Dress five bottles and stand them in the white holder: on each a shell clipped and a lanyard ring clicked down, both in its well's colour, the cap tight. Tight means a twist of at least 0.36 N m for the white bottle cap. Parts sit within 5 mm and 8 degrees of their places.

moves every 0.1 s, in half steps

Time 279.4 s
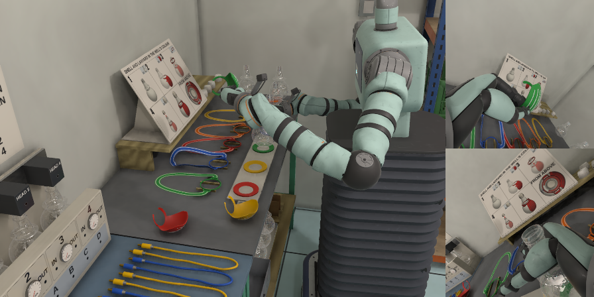C528 R528664612442509419419507559022t506493604i517529562m505526564e640676657 L509615555526513596596501473000t512468604i518459605m506459604e577634466

R502482500e494500504
R502486500e496500500
R502490500e498500500
R502494502e498500500
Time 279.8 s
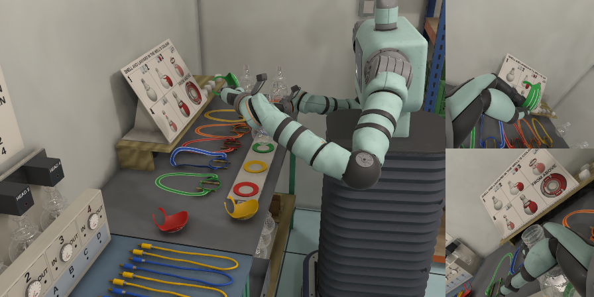C528 R527662612442509419419507559022t506493604i517529562m505526564e639676657 L509615555526513596596501473000t512468604i518459605m506459604e577634466

R502496502
hold
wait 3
R502462502498498502500 L511494513509504491500
R502428504494494506500 L518490525517508481500
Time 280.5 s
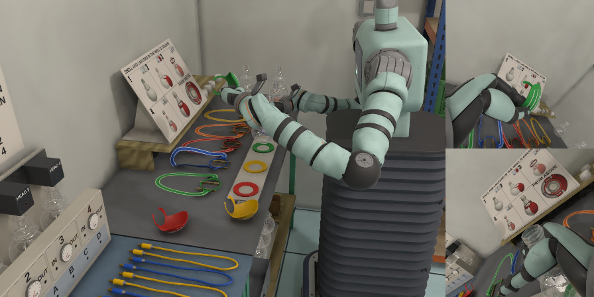C528 R527659612442508419419507558022t506493604i517529562m505526564e638676658 L510615556528510596596499472000t512468604i518459605m506459604e577635467

R497414510487486515500 L528484538522510475500
R493410518478476525500 L537480548524510473500
R487408521474470526500 L541476555524510473500
R481410523476470527500 L543476557524512473500
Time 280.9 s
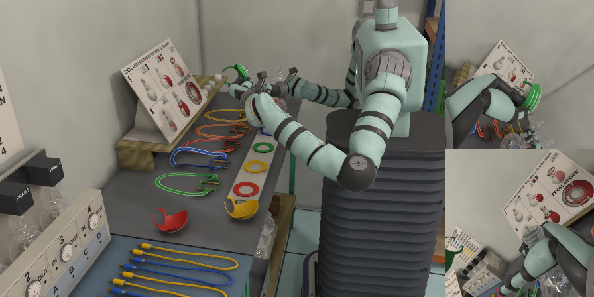C528 R526639615457488411410502543022t506493604i517529562m505526564e627671674 L517610565535487593592486464000t512468604i518459605m506459604e575638469

R475414520478472527500 L543476555524510471500
R473418514478474525500 L543474555524510471500
R471424508479476523500 L545476553524510473500
R470428506481476521500 L543478553524510473500
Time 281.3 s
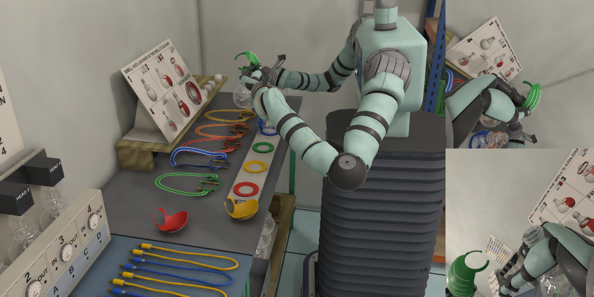C528 R520620618480467408404490525022t506493604i517529562m505526564e609659690 L527604578536462585584474453000t512468604i518459605m506459604e571639473

R470430506481478519500 L537484552522508473500
R470432504479478519500 L529488552522508475500
R472436504479480519500e434456502 L513496547519508477500
R474440504479480517500e443466488 L499502542517506479500
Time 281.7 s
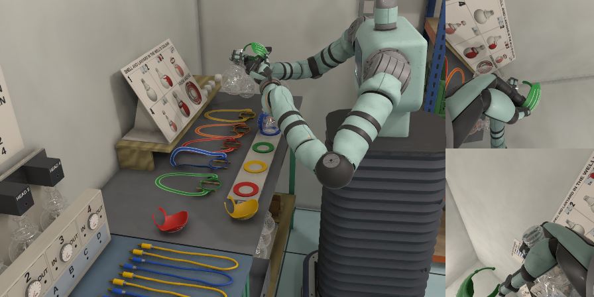C528 R513605619502451413403478511022t506493604i517529562m505526564e593646695 L532602589532442575575467442000t512468604i518459605m506459604e565642480

R480448503479482515500e451476483 L488506533511504487500
R486458501479486513500e459486479 L480508525504502492500
R492472501481490511500 L481510517502500496500
R498482502483494509500 L483508513
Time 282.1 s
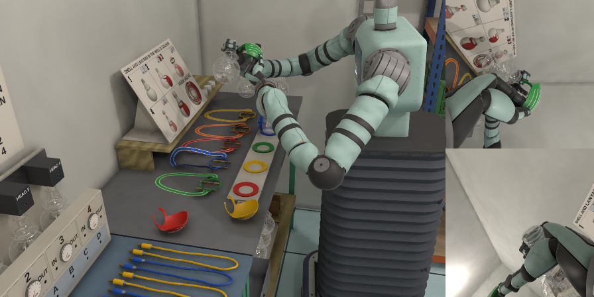C528 R510596620517439422405469503022t506493604i517529562m505526564e584642691 L528604595529435570571466439000t512468604i518459605m506459604e563649488

R500492500490498503500 L492502507
L500498502
hold
hold
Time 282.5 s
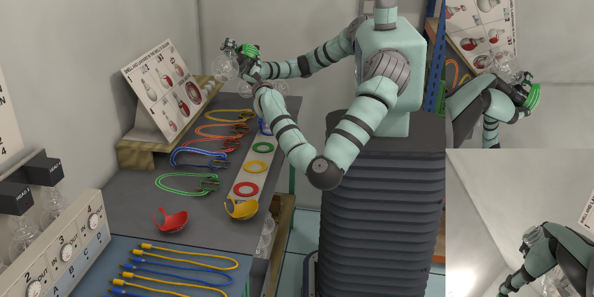C528 R510595620519436425405468503022t506493604i517529562m505526564e583643689 L526605596529435570571465439000t512468604i518459605m506459604e563650490

hold
hold
hold
R504496498
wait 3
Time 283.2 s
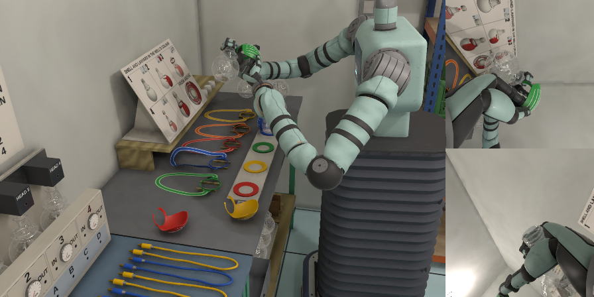C528 R510595620519436425405468504022t506493604i517529562m505526564e583643689 L526605596529435570571465439000t512468604i518459605m506459604e563650490

L494500506504500496500
L485504509508500495500
L483506511508500495500
L485506511508500495500
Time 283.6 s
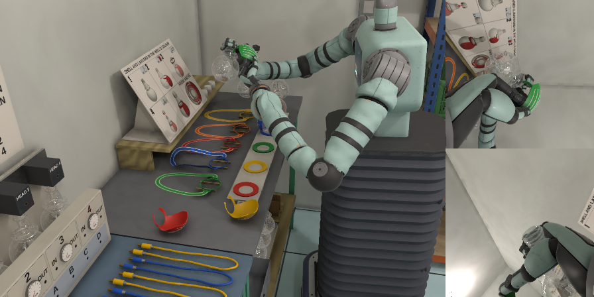C528 R510595620519436425405468504022t506493604i517529562m505526564e583643689 L523606597527431567570466437000t512468604i518459605m506459604e565655496

L487504509
L489502509500498498500
L492502507
L492502507498498498500
